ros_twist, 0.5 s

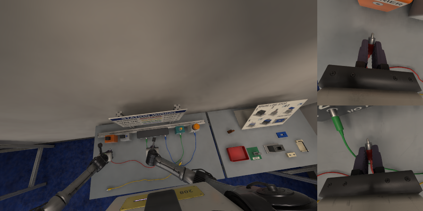R 208 41 87, 33 -2 -94, -7 -100 0, 13. L 226 397 84, 34 0 -94, -1 -100 0, 13. Base. Camera 215 -8 1032, 36 -5 -93, -14 -99 0

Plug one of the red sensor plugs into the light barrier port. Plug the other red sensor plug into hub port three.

right_twist: {linear: {x: 0.081, y: 0.009, z: -0.029}, angular: {x: -0.01, y: 0.01, z: 0.09}}
right_gripper: {position: 0.000}
left_twist: {linear: {x: 0.058, y: -0.001, z: -0.022}, angular: {x: 0.00, y: 0.00, z: -0.01}}
left_gripper: {position: 0.000}
cmd_vel: {linear: {x: 0.000, y: 0.000}, angular: {z: 0.000}}
